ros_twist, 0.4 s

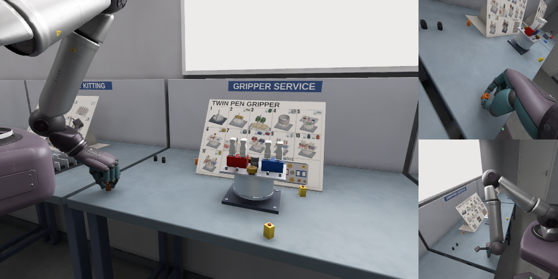R 351 180 21, 12 12 -99, 71 -70 0, 3, tips 15 34 123, 16 60 125, 7 44 71, -10 40 63, -21 39 57. Base. Camera 38 -441 311, 78 59 -23, 60 -80 1

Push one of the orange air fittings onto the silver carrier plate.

twist: {linear: {x: 0.017, y: -0.065, z: 0.133}, angular: {x: 0.00, y: 0.00, z: 0.00}}
gripper: {position: 0.000}
thumb: {thumb_x: 0.001, thumb_y: 0.003, thumb_z: 0.001}
index: {index_x: 0.002, index_y: -0.004, index_z: 0.000}
middle: {middle_x: 0.000, middle_y: 0.000, middle_z: -0.007}
ring: {ring_x: 0.000, ring_y: 0.000, ring_z: -0.007}
little: {little_x: -0.001, little_y: 0.001, little_z: -0.006}
cmd_vel: {linear: {x: 0.000, y: 0.000}, angular: {z: 0.000}}
